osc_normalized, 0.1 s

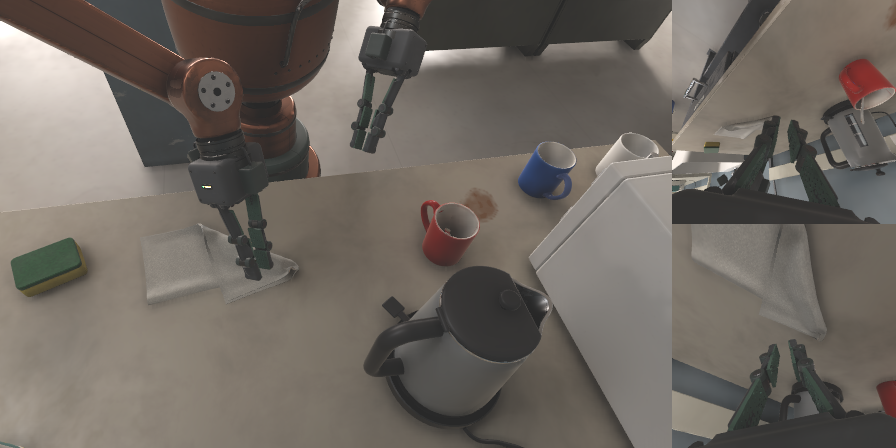R 428 -516 78, 42 -24 -88, -5 96 -29, 20. L 455 -241 151, 15 -65 -74, 94 -14 31, 17. Camera 674 -750 643, -27 53 -81, 84 54 8

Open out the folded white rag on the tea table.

[-0.024, -0.026, -0.001, 0.045, -0.101, -0.054, 0.72, 0.000, -0.001, 0.000, 0.000, 0.000, 0.000, 0.75]
